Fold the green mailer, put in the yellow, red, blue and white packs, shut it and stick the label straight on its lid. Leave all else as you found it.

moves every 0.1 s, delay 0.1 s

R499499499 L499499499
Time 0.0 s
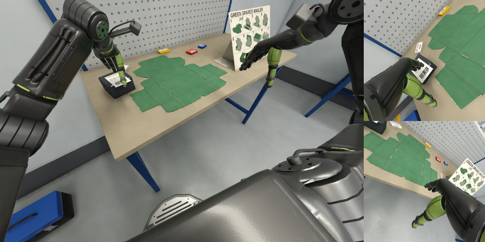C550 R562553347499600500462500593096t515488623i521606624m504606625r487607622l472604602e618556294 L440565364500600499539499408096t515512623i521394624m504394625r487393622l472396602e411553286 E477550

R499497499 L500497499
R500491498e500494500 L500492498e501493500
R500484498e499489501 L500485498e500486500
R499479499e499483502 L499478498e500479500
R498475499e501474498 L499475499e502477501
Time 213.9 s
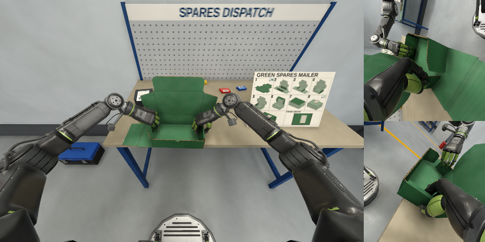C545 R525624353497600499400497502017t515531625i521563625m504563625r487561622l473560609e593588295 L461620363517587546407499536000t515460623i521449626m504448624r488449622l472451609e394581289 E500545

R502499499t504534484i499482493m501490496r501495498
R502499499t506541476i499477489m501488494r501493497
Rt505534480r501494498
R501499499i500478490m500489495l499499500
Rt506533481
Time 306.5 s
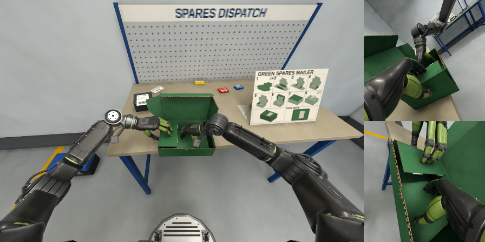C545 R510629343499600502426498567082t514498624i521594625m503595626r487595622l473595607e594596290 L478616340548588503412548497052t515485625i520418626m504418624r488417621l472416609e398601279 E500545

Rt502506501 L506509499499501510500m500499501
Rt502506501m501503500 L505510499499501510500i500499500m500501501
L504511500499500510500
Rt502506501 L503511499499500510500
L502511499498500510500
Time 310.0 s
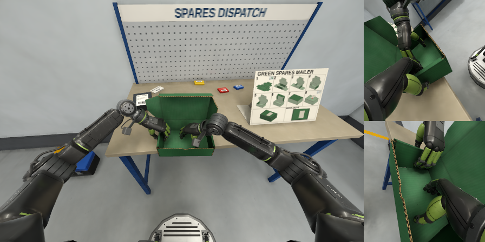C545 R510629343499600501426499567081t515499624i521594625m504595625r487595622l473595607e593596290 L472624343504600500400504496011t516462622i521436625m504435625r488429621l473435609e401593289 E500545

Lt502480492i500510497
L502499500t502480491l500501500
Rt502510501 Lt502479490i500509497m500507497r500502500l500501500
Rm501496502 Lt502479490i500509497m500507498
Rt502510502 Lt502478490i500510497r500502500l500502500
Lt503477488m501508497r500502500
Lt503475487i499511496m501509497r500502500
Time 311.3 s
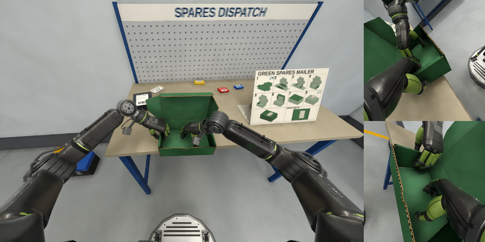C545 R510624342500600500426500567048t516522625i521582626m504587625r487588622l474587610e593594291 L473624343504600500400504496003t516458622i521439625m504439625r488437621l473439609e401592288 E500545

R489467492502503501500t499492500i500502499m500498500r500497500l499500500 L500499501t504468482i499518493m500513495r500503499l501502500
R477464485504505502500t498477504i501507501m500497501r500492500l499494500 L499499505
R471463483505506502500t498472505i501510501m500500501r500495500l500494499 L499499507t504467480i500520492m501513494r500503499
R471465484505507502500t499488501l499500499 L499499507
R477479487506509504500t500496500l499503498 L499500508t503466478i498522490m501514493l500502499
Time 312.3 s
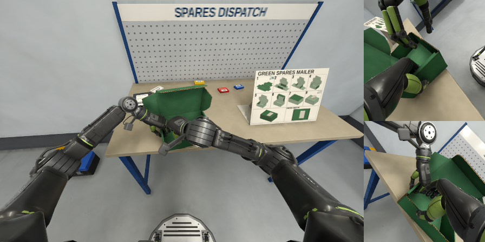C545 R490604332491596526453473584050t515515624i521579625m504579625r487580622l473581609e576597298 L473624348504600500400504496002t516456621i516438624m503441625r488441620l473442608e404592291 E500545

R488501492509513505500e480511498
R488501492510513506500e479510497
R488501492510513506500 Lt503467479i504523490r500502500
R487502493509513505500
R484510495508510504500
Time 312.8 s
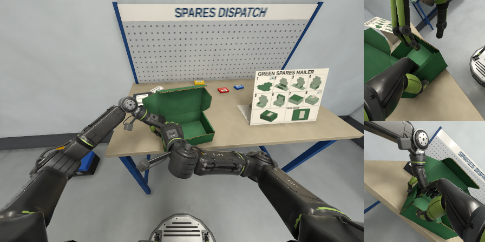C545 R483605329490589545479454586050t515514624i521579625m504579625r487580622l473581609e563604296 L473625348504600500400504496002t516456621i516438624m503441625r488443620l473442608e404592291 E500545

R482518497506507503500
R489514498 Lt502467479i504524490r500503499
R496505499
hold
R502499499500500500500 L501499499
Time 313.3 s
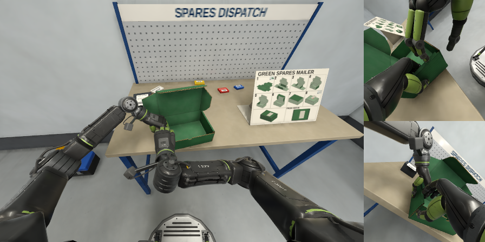C545 R478610329491586551485449584050t515514624i521579625m504579625r487580622l473581609e558607293 L473625348504600500400504496002t517457622i521438625m503441625r488443620l473442608e404592291 E500545

Lt500466479i499523490
hold
hold
R503498498 L501499498
hold
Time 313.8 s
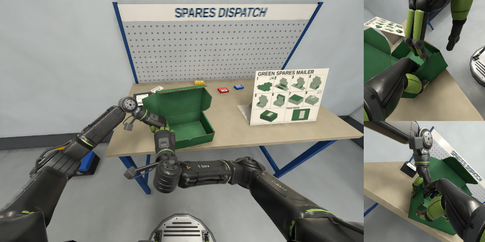C545 R479610328491586551485449585050t515514624i521579625m504579625r487580622l473581609e558607293 L473625348504600500400504496002t517456622i518438625m503441625r488443620l473442608e404592291 E500545

L501499498t500467479i502524490
hold
hold
L500501499t498470482i503522491m502511495
L500502499t496477488i503518493m502509496r500501500
L501503499t495481491i502515495m501508497l500499500
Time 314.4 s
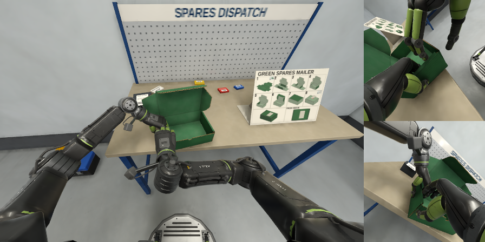C545 R479610328491586551485449585050t515514624i521579625m504579625r487580622l473581609e559607293 L473625348504600500400504496002t517457622i521438625m504441625r488443620l473442608e404592291 E500545

Lt492484492i498512496m500506497r500500501
Lt492486494i499510497m500506498
Lt492488494m501505498r500501500l500499501
R502500500 Lt492490495i500509497
R505501503500497500500 Lm500504498
R508501504500493500500 Lt493491496i500508497
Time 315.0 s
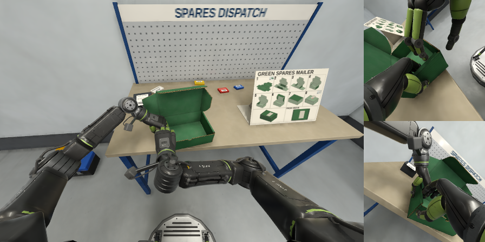C545 R479610329491586550484449584050t515514624i521579625m504579625r487580622l473581609e560607294 L473625348504600500400504496004t516458622i521438625m505441625r488443621l473440609e404592291 E500545

R509500505500492500500e524493503 Ll500501500
R509502504500492500500
R506505502500495501500 Li501507498m501503499
R503508501 L500502499l500501500
R501508500
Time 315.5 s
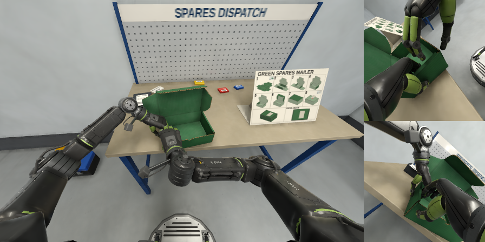C545 R482612331485586549475449582050t515514624i521579625m504579625r487580622l473581609e569605294 L473625348504600500400504496004t516459622i521438625m504441625r488443621l473441609e404592291 E500545

R502505499 Lm500503499
R502505499
R502506500
R502508501
R502509501i499497501
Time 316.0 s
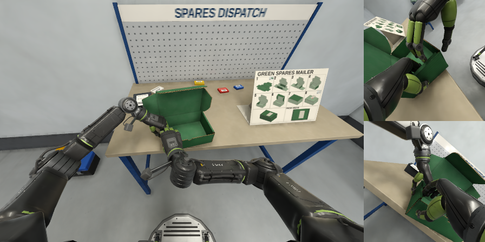C545 R482614331484585550475448581051t515514624i522581625m504579625r487580622l473581609e571606292 L472625348504600500400504496004t516459622i522438625m504441625r488443621l473442609e404592291 E500545

R503510501
R503511502i499495501
Ri499493500
R502510502i499491500
Ri499490500
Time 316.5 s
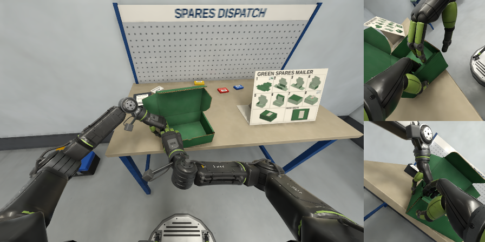C545 R483615332483584551475446580053t515515624i521585626m504579625r487580622l473581609e572607292 L472625349504600500400504496004t515458622i522437625m504440625r487443621l473442609e404592292 E500545

Ri499489500 Lt495491497r500502499l500501500
Ri499488499
Ri499487499
Ri499486499
R502511501i499486499
R501512501i499485499
R501513501i500484499
Ri500483499
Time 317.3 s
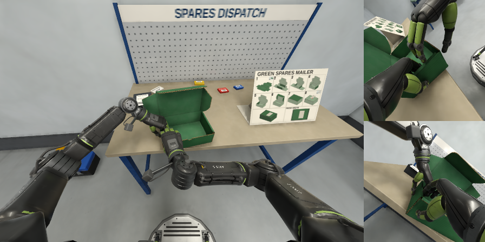C545 R482615332482584552476445580052t515514624i520584625m504579625r487580622l473581609e572607292 L472625349504600500400504496005t515459623i522437625m504440625r487443621l473443609e404592292 E500545

R501506500
R501497500i500482498e496494507 L500500499t496490496i499507498r501502499
R500490499i499481498
R500486497498500498500 L500499499
R500488497i500499500
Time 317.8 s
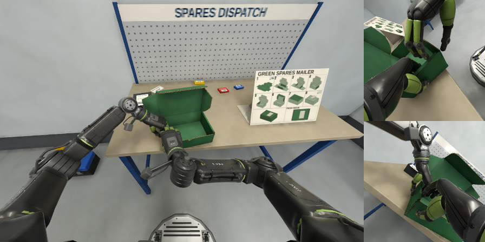C545 R483612331484585550475448582044t515514624i521567624m504579625r487580622l473581609e571605293 L473625348504600500400504496005t515458623i521437625m504440625r488443621l473443609e404592291 E500545

Ri500510501
R501498499i501513501
hold
R502498498t500495500i500509501m500505500r500504500l500505500 L501499499500501500500t498486494i500510497m500504499
R507495495i500507500r500505500 L499499499500504500500t501473485i499518493m500508496r500504498
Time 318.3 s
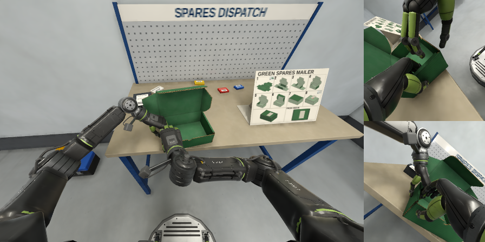C545 R483610331485586549475448582049t515514624i521578625m504579625r487580622l473581609e570605294 L472625348504600500400504496005t515459623i521437625m504440625r488443621l473443609e404592291 E500545

R512492493i500505500 L496499499500506500500t503465478i499523490m501511495r500506497
R515491491m500502500 L495499498500507500500m501512495
R515490491499499499500t500495500i500505500m500505500r500505500l500504500 L496499499501507500500i500524490l500502499
R518486491495495497500t500489500i500510500m500511500r500510500l500507499 L496499499501507501500r501505498
R521483492491491494500t500490500e522480508 L495499499500507501500t501466479
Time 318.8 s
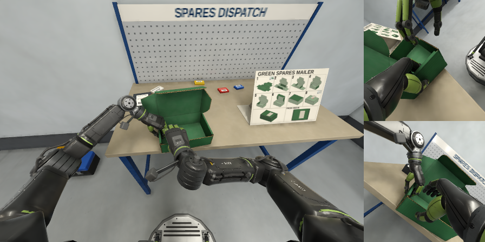C545 R489606327485587547473450582064t515508624i521586625m504586625r487587622l472589609e574604293 L470625348504600500400504507003t517457622i525438625m505441625r487445620l473444609e404591292 E500545

R521486498489489493500i500506500m500506500r500506500l500505498e525476508 L495499499500507500500i493521491
R519491505489489493500e526477505 L495499499500507500500
R518496511489489493500 L495499499499507500500t501463476m500510495l501501500
R517499516489489493500 L496499499500506500500
R516499517489489494500 L498499499
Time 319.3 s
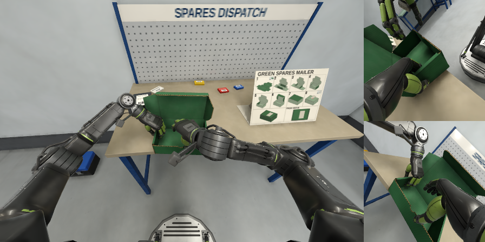C545 R500602329489596526451472583080t515499624i521594625m504594625r487595622l473593608e587593296 L467625348504600499402504521003t516458622i522439625m505441626r488444620l473444609e405590293 E500545

R515500518489489494500 L499499499500501501500t502465478i498523490m500511495r501506497l499500500
R511510521489489494500
R507521525489489494500
R503529523491491495500
R501534518494494496500
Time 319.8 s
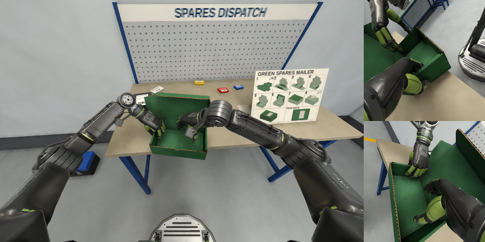C545 R506610341498600502431497573080t515499624i521594625m504594625r487595622l473593608e592585297 L466625348503600499403504522003t517459622i529440625m505442625r488443620l473444609e405589293 E500545

R501540510497497498500 Lt500464478i491522490m500510495r501505497l501501500
R501540505
R501530501
R500518499 Lt501463477i492522489r500505498l502501499
R500512498
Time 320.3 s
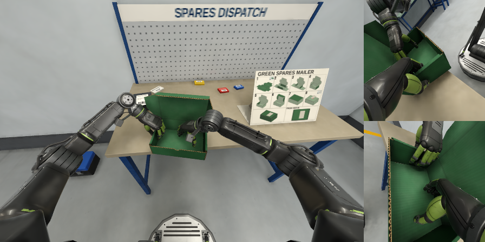C545 R507627344500600499429501571080t515499624i521594625m504594625r487595622l473593608e591591294 L466625347503600499403503522003t517459622i527440625m504441625r489442620l473443609e405589293 E500545

R500511499 Lt501464478i492523489l502502499
R501508499 Li490523488l501501500
Rm500502501
Lt503463477i497521490l502501499
Rt500501500m500503501 Li499520491m501511495
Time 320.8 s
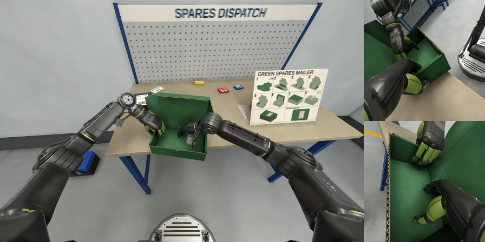C545 R506629345500600501429499571080t515498624i521594625m504593625r487595622l473593608e591593294 L466625348503600499403503523003t515459622i521441624m504441625r488442620l474442609e406590294 E500545

hold
R502507501 L501499501500497499500l500500499
R502506505m500504501 L501499501500494499500
R502505508499499499500t500503501 L501499501500493500500
R502504509m499506502 L501499502500493500500i497521490l500500501
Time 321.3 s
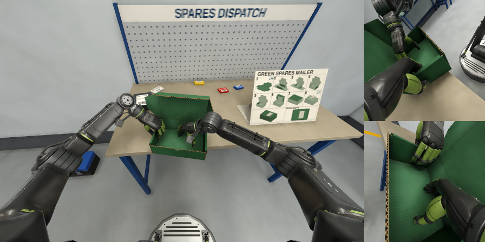C545 R506629347500600501429499571081t515497624i521594625m505591624r487595622l473593608e590593294 L466625348504600499402504518003t516459622i523441625m504441625r488441620l474441608e405590294 E500545

R502504509t501504501m498507502 L501499501500493500500
R502504508499500499500t501504501m498507502 L501499500500493500500
R502504508499499499500m498508501 L501499500500493500500i494522489r501507497l500503499
R502504509t501503500m498508501l499503499 L500499500500493500500
R501504509m498508501l498504499 L500499501500493500500
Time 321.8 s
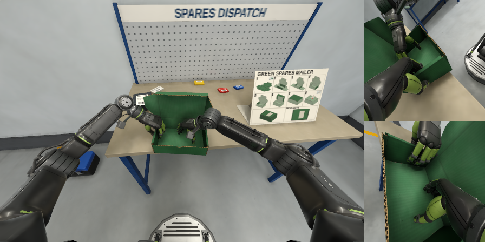C545 R506629352500600501427499569080t514500625i521594625m505595626r487595622l474593608e589592296 L467625349504600500400504504003t515459622i520441624m504441626r488441620l474440609e403591291 E500545

R500504508499500499500 L500499501500494500500t505463477i500518493r501507497
Rt502501500 L500499501500496500500i501516494
Rt502500500m498503500l500501500
Li500519492
Rt502499500m499501500
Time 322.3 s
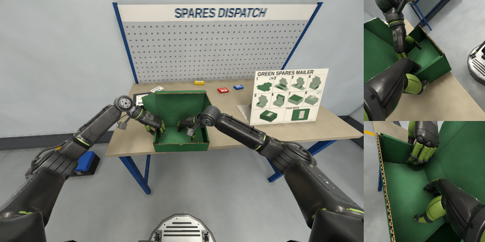C545 R506629354499600501427499568080t515501624i521594625m504598626r487595622l472595607e588591297 L467625349504600500400504499003t515459622i519440625m504441626r489441620l473441609e402591291 E500545

hold
R502504499m499500500
R502505499t502498500m499499500l499500500 Lt502480491i499510497m500506498r500503499l500501500
R502506499 L501499499t499500500i499500500m500501500r500501500l499500500
R502507499m500498500l499500500 L502500499t500502500i500498500m500498500r500498500l500498500
Rl500499500 L502500499t500504500i500496500m500496500r500496500l500497500
Rt502498500m500498501 L502500499t500510500i500491500m500491499r500490500l500491500
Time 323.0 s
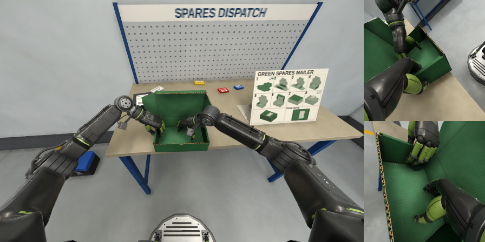C545 R506629355500600501427499568081t515500624i521594625m503597625r487595622l473594607e587591297 L467625349504600500400504499007t515462623i521439625m504439626r489439621l473439609e403591291 E500545

Rm500497501l500499500 Lt500513500i500491500r499490501
Rt501499500 Lt500510501i500496500m500496499r499496501l499494500
Rl499501500 Lt500505501i500501500
Rm500497501l500501500 Lt500501501m500501500
L501489499t500507500i500494500m500494500r500494500l500492500
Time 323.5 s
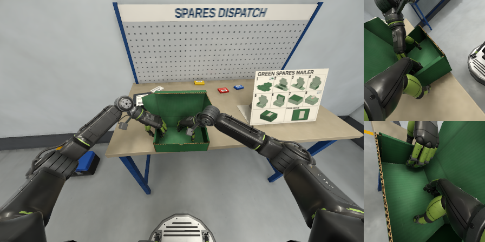C545 R506629355500600501427499568081t515499624i521594625m504596625r487595622l473593607e587591297 L467625349504600500400504499027t515474624i521432625m504432625r488431622l473431609e403591291 E500545

L501472499t500507500
Rm500496501 L500459500
Rl499501500 L500456499e497480510
L497462499498497498500t500503500i500497500m500497500r500497500l500497500
Rm500495501 L491474499494492494500
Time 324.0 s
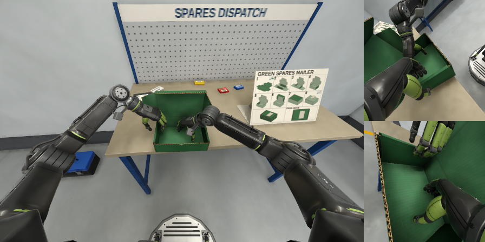C545 R506629355500600501427499568081t515499624i521594625m504596625r487595622l473593608e587591297 L467608349504600500400504498040t515481624i521426625m504426625r488425622l473423609e401583294 E500545

Rl498503498 L487483499491490491500
Rl498504498 L485487499490489490500
L485486499490488490500
Rt500500501m500494500l497505498 L485485498490488490500
L485487499490489490500
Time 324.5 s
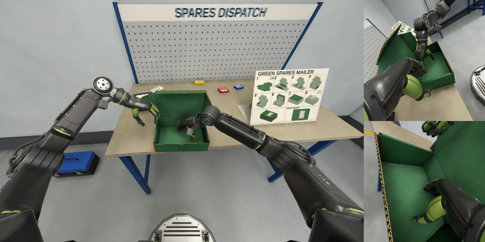C545 R506629355500600502427499568081t515499624i521594625m504596625r487595622l473593608e587591297 L460598348523596486405519476045t515483624i521423625m504423625r488423622l473421609e395583289 E500545

Rl497506497 L485489501490489490500
Rl497506497 L485493503490489490500
Rt501498500i500499501m500498501l498505498 L485496506490489491500
R504507498499500500500t501505501i500495501l499503499 L485497508490488491500
Rt501513501i500491501m500497500 L485498508490488490500
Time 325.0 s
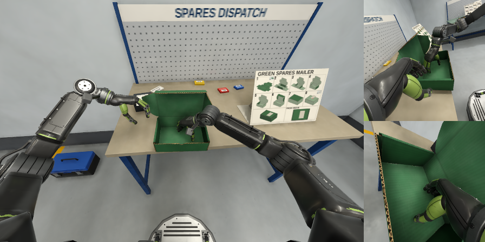C545 R506629355500600501427499568079t515500625i521594626m504593625r487595622l473594607e587591297 L452594350544586476417529452045t515483624i521423625m504423625r488423622l473421609e391585284 E500545

Rt501523500i500487500m500494500l499502499 L485499507490489490500
Rt502532498i499485500m500491500 L485499507490489491500
Rt501529498i499488500 L484498507490488491500
Rt501519498i500497500m500499500 L484498508490488490500
Rt500505499i500505500m500504500 L486500509490489490500
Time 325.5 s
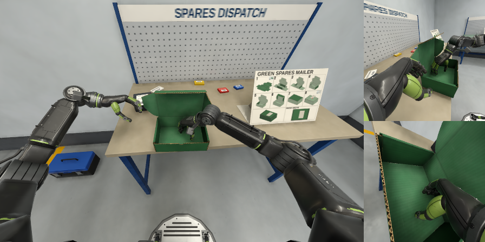C545 R506628355500600500427500568051t515516626i520579626m504585625r487595622l472596606e587591298 L444593354565571473437531429045t515483624i521423625m504423625r488423622l473421609e389587280 E500545

Rt500495500i500508500m500505500 L489501510490489490500
Rt500491500i500510500m500505500 L492502511491489491500
Rt500489500i500510500 L497505514491489491500
Rt500488500i500507499m500503500 L500506516490488490500e502505498
Rt500488500 L501506515490488490500
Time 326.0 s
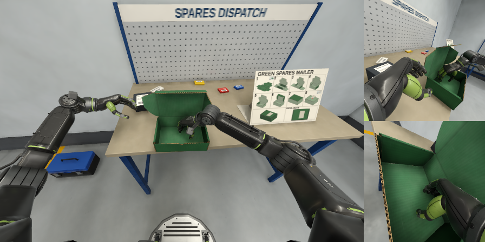C545 R506629355500600500427500568059t515516625i520589626m504591625r487595622l473594607e587591297 L440594361582552477459526413045t515483624i521423625m504423625r488423622l473421609e390590278 E500545

R503508497t500487500i500503500 L501506515491488491500
L502506515491489491500
Rt500487500 L501506516490489490500
Rt500486500m500501500 L501505516490488490500
Ri500501500 L502505515490488490500
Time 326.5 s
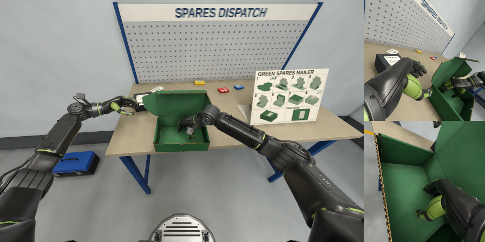C545 R506629355500600500427500568063t515515624i520593626m504592625r487595622l473593607e587591297 L440597370593534487481515403045t515483624i521423625m504423625r488423622l473421609e392594278 E500545

L502506514491488490500
Rm500501500 L506505519492490492500
L514503526494493495500
L527500526497496497500
L541500517
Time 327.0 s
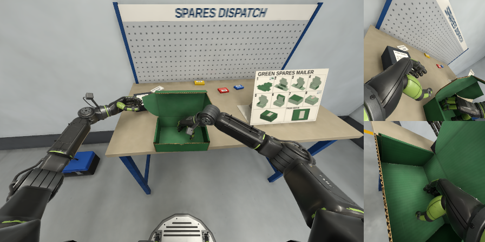C545 R506629355500600500427500568068t515511625i521594626m504593625r487595622l473594607e588591297 L443599381598518502501501400045t515483624i521423625m504423625r488423622l473421609e397597281 E500545

L538499500
Rt500491500m500501500 L519499482e490504487
L504500472
L502500470
L507500471
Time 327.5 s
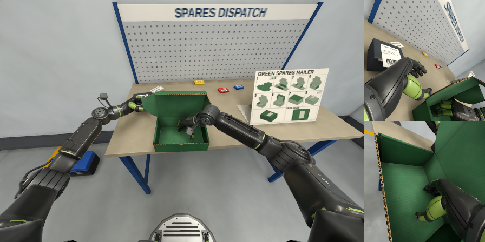C545 R506629355500600500427500568071t515508625i521594626m504593625r487595622l473594607e587591297 L456600379598517503503500400044t515482624i521423625m504423625r488423622l473421609e397599279 E500545

L512499473t501502501
L518494478t501504501
L523488484t502506501
L525484491t502508501
L526483497t503508501
